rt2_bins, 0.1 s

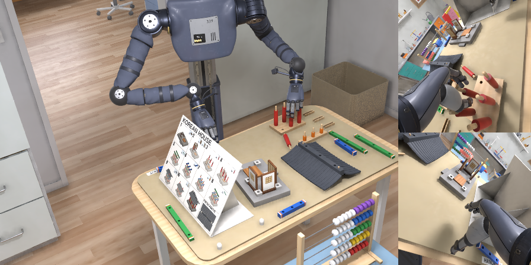R 333 -45 102, 0 0 -100, 96 29 0, 96, tips 15 -12 123, 21 106 124, 4 106 125, -13 107 122, -28 104 102. L 221 358 98, 0 0 -100, -92 39 0, 34, tips 15 -23 125, 24 -71 125, 6 -71 125, -10 -40 66, -21 -39 59. Base. Camera 2047 -252 1263, -83 8 -55, 15 98 -9

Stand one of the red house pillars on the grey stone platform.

0 128 128 128 128 128 128 0 128 128 128 128 128 128 128 128 128 128 128 128 128 128 128 128 128 128 128 128 128 179 128 124 128 128 131 128 128 131 128 128 128 128 128 128 128 128 128 128
